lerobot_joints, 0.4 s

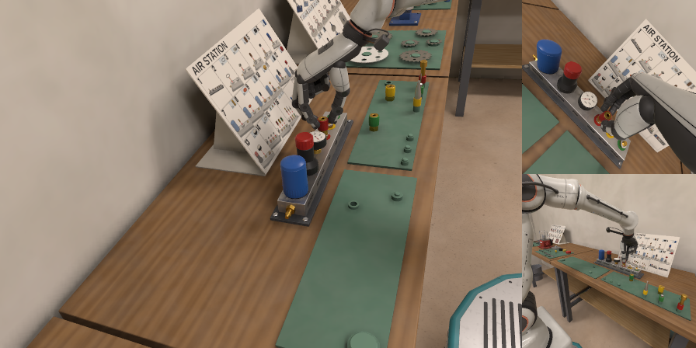R joints 15 8 94 10 56 -58, 663 -70 88, 0 0 -100, 96 28 0, 19, tips 17 45 177, 35 84 178, 9 87 179, -14 61 80, -31 59 72. Torso joints 249. Base. Camera 396 801 598, 38 -72 -58, -92 -37 -13
{"j1.pos": 15.0, "j2.pos": 8.0, "j3.pos": 94.3, "j4.pos": 10.3, "j5.pos": 55.6, "j6.pos": -57.9, "grip.pos": 14, "thumb_x.pos": 17.0, "thumb_y.pos": 45.4, "thumb_z.pos": 176.5, "index_x.pos": 34.7, "index_y.pos": 83.7, "index_z.pos": 178.2, "middle_x.pos": 9.0, "middle_y.pos": 87.5, "middle_z.pos": 179.0, "ring_x.pos": -14.2, "ring_y.pos": 60.6, "ring_z.pos": 79.7, "little_x.pos": -31.3, "little_y.pos": 59.5, "little_z.pos": 72.2, "t1.pos": 249.3, "forward.pos": 0.0, "left.pos": 0.0, "turn_left.pos": 0.0}

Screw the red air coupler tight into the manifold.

{"j1.pos": 15.0, "j2.pos": 8.1, "j3.pos": 94.2, "j4.pos": 9.9, "j5.pos": 55.7, "j6.pos": -57.5, "grip.pos": 25, "thumb_x.pos": 20.1, "thumb_y.pos": 38.7, "thumb_z.pos": 177.0, "index_x.pos": 34.1, "index_y.pos": 94.6, "index_z.pos": 177.9, "middle_x.pos": 9.0, "middle_y.pos": 93.8, "middle_z.pos": 178.7, "ring_x.pos": -14.2, "ring_y.pos": 59.6, "ring_z.pos": 84.7, "little_x.pos": -30.3, "little_y.pos": 56.5, "little_z.pos": 79.1, "t1.pos": 249.3, "forward.pos": -0.2, "left.pos": -0.2, "turn_left.pos": 0.0}
